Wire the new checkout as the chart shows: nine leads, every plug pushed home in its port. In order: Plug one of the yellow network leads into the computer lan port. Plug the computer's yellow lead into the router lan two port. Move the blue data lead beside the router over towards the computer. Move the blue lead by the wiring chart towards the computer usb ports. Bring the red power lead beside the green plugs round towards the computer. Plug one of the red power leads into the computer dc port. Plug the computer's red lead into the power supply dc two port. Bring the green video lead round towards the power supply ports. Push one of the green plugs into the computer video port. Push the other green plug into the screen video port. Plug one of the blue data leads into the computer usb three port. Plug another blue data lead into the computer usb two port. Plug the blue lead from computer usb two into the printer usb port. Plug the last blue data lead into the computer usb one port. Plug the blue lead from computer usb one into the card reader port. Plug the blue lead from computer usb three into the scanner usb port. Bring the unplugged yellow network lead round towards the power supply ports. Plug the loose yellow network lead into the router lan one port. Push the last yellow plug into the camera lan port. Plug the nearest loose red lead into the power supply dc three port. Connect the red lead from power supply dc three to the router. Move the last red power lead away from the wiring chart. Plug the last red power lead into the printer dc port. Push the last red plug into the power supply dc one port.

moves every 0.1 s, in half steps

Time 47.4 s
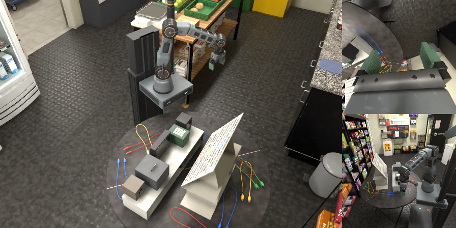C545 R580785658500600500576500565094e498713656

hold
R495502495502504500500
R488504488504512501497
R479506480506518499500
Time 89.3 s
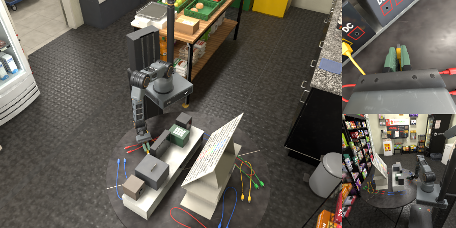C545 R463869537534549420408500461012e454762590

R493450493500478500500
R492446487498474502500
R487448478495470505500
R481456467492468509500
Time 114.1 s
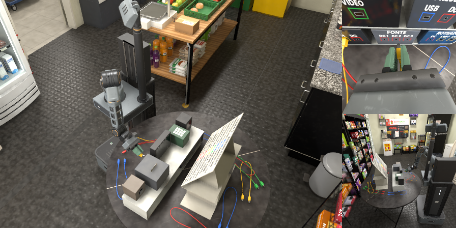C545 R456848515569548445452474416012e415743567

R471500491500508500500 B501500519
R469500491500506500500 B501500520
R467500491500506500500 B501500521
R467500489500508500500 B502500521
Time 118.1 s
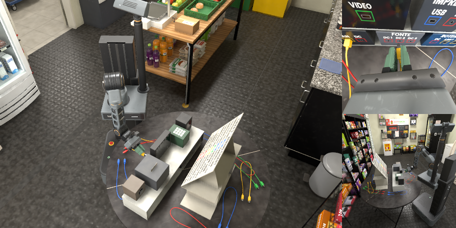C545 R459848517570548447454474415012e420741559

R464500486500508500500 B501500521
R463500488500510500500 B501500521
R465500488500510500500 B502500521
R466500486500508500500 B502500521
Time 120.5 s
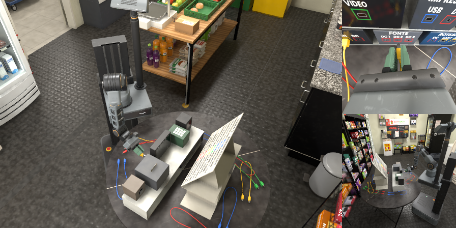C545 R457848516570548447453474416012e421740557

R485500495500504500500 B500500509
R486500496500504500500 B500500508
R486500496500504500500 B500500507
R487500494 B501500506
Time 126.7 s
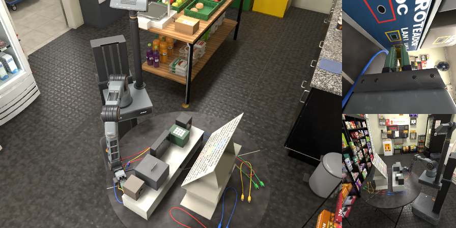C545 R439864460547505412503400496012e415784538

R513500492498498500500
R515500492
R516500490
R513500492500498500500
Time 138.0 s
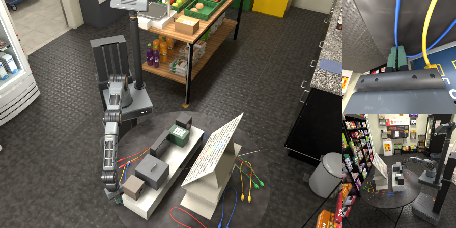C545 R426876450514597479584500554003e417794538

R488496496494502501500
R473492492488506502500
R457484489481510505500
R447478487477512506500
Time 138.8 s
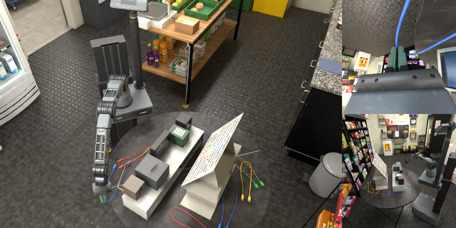C545 R405867446501588452590520538003e410777540

R434468495491508505500
R434468497495508503500
R435466500499508504500
R439464504499506504500
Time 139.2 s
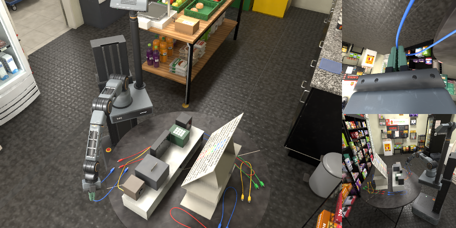C545 R390860445495586449592524532003e404772541

R442460509500506502500
R445456513504506503500
R450452518506504503500
R458450524508502501500
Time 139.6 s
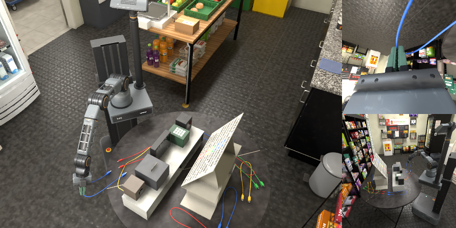C545 R378850449492587451592525529003e399765544

R467444527508502499500
R475442528510502500500
R481438529512500500500
R483440530512500500500
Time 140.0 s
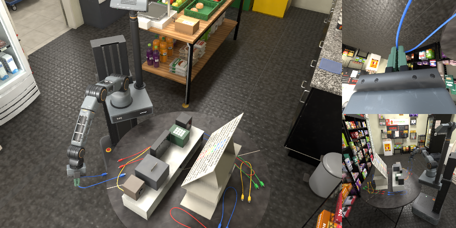C545 R373836456492591458593522530003e397755549

R483440532512500498500
R483440532512500498500
R483438532512500500500
R484438534512500500500
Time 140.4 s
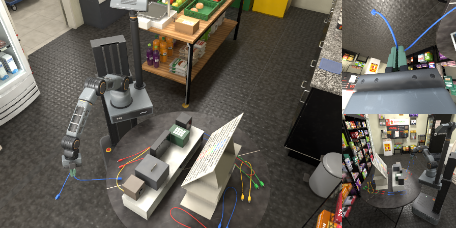C545 R369823463493594467593518532003e396746555

R482442534512500498500
R483448530512500498500
R486454524510502500500
R489464518506502501500
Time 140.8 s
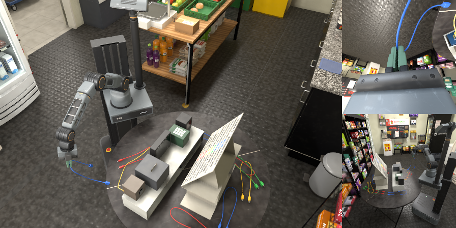C545 R366812469493596474593515533003e395741559

R492480509504500501500
hold
hold
hold
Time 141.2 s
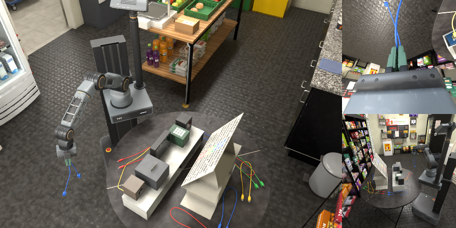C545 R365810470493597475593515533003e395740560

hold
hold
R502500500
hold
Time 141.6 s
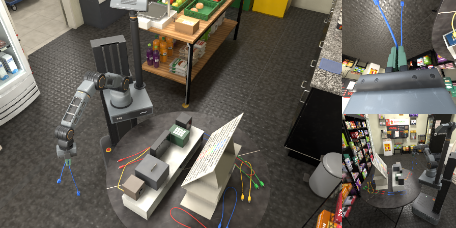C545 R365810470493597475593515533003e395740560

hold
hold
hold
hold
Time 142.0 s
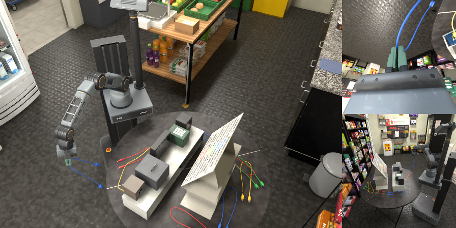C545 R365810470493597475593515533003e395740560

hold
hold
hold
hold
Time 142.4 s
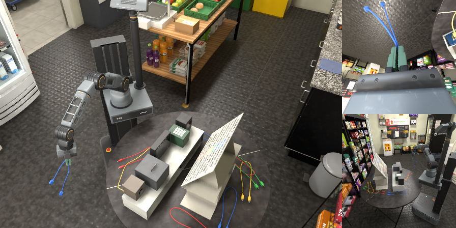C545 R365810470493597475593515533003e395740560

hold
hold
hold
hold
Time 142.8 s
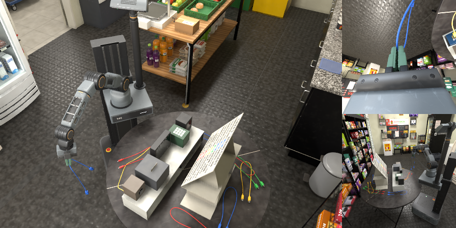C545 R365810470493597475593515533003e395740560

hold
hold
hold
hold
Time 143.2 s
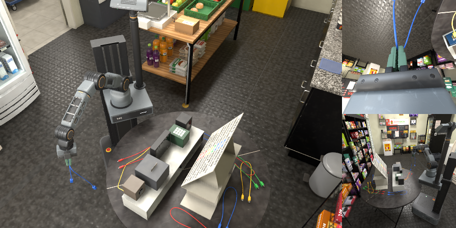C545 R365810470493597475593515533003e395740560

hold
hold
hold
hold
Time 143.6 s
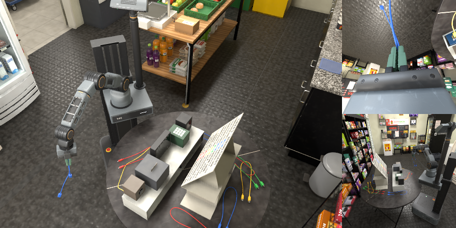C545 R365810470493597475593515533003e395740560

hold
hold
hold
hold
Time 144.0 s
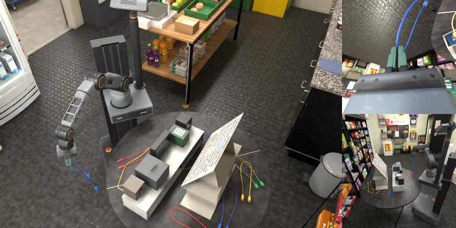C545 R365810470493597475593515533003e395740560

hold
hold
hold
hold
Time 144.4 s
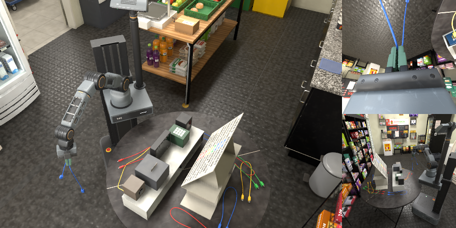C545 R365810470493597475593515533003e395740560

hold
hold
hold
hold
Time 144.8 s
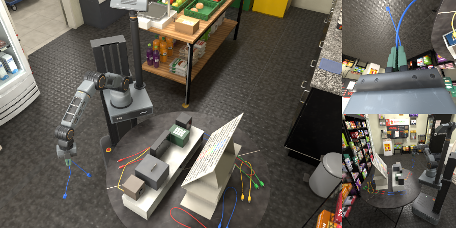C545 R365810470493597475593515533003e395740560

hold
hold
hold
hold
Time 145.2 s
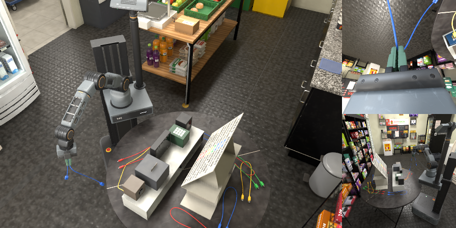C545 R365810470493597475593515533003e395740560

hold
hold
hold
hold
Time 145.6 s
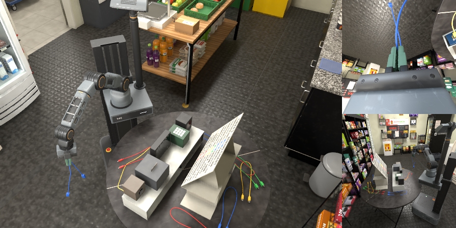C545 R365810470493597475593515533003e395740560

hold
hold
hold
hold
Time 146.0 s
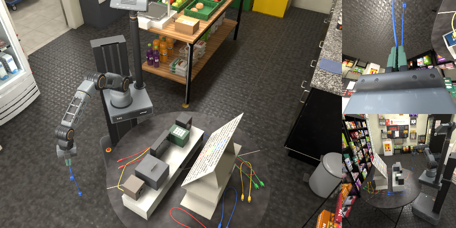C545 R365810470493597475593515533003e395740560

hold
hold
hold
hold
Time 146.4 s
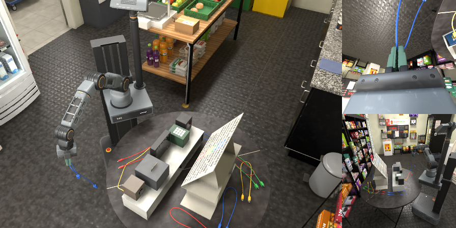C545 R365810470493597475593515533003e395740560

hold
hold
hold
hold
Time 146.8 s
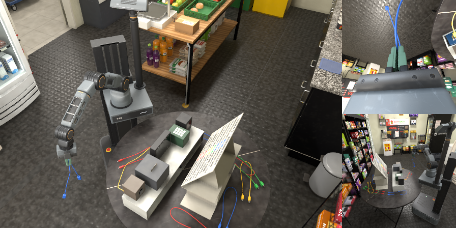C545 R365810470493597475593515533003e395740560

hold
hold
hold
hold
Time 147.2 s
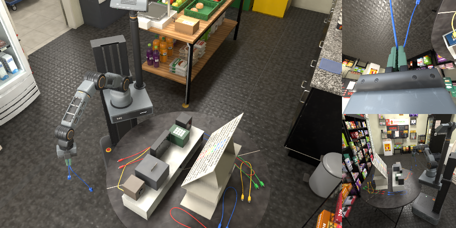C545 R365810470493597475593515533003e395740560

hold
hold
hold
hold
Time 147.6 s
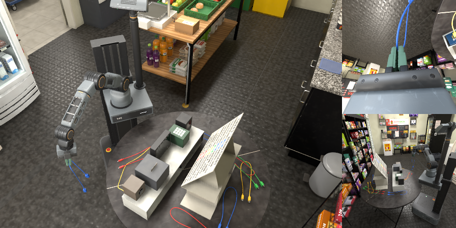C545 R365810470493597475593515533003e395740560

hold
hold
hold
hold
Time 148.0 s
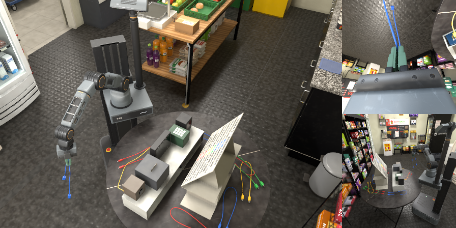C545 R365810470493597475593515533003e395740560

hold
hold
hold
hold
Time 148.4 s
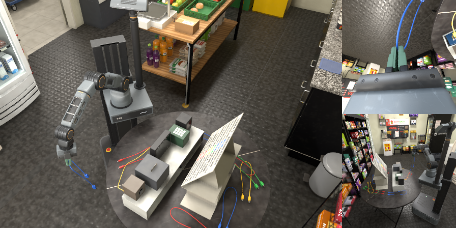C545 R365810470493597475593515533003e395740560

hold
hold
hold
hold
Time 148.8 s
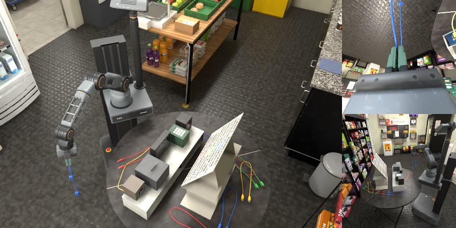C545 R365810470493597475593515533003e395740560

hold
hold
hold
hold
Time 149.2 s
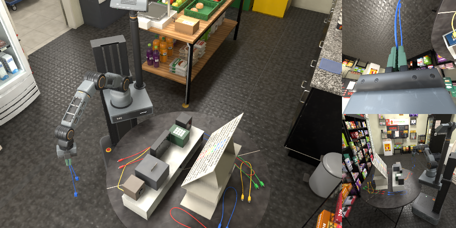C545 R365810470493597475593515533003e395740560

hold
hold
hold
hold
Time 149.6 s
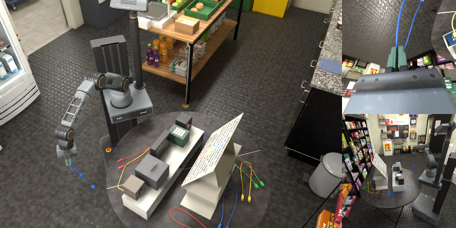C545 R365810470493597475593515533003e395740560

hold
hold
hold
hold
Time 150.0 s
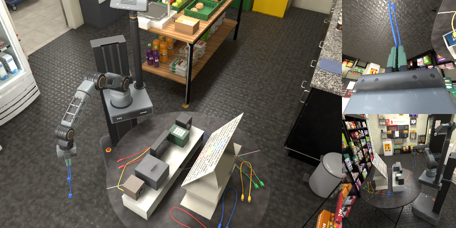C545 R365810470493597475593515533003e395740560

hold
hold
hold
hold
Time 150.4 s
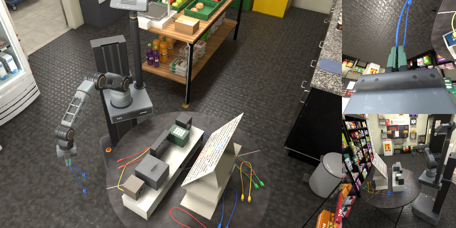C545 R365810470493597475593515533003e395740560

hold
hold
hold
hold
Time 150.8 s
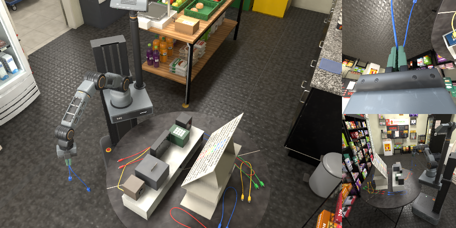C545 R365810470493597475593515533003e395740560

hold
hold
hold
R509490508500498498500
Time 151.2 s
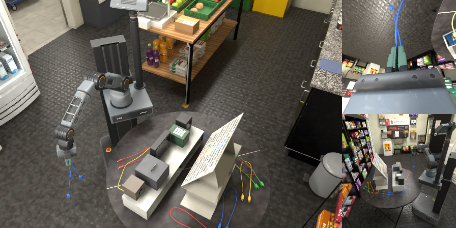C545 R366810470494597475593515533003e395740560

R518480517502496498500
R526470527504496499500
R531464533504496499500
R536458540507494497500
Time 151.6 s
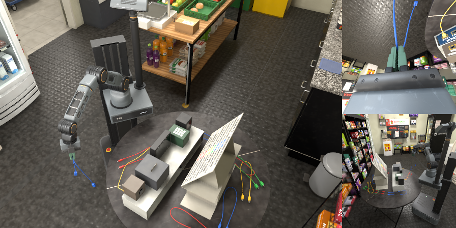C545 R372803476496597477592513537003e398734565

R539456545507492497500
R542454543507492497500
R541452545507494497500
R542454543507494497500
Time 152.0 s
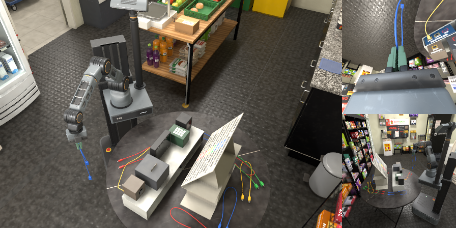C545 R381793486499598482590509542003e403726574

R544454542507492497500
R544456542509492497500
R544456544507494497500
R543458547507494497500
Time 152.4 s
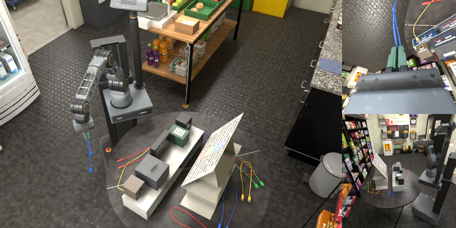C545 R391783496501599486588505547003e407720583

R543462549507494497500
R545466548506494499500
R547470550506494499500
R549472550504494499500
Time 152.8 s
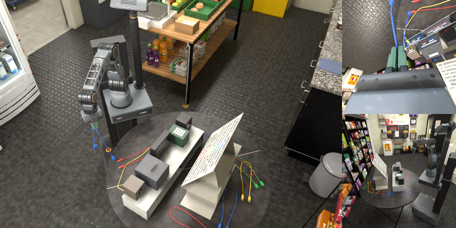C545 R401776507503599490586502551003e411716594

R551472551504494499500
R551474551504496499500
R551480551504496499500
R550484553504496499500
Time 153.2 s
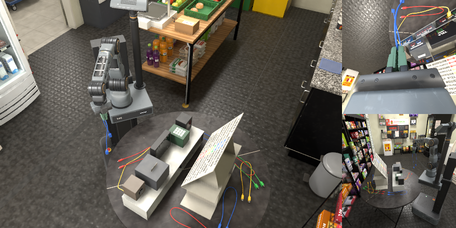C545 R413770518504600493584501554003e414713605

R550486553502496498500
R552490553502496500500
R552496553
R554498551504498501500
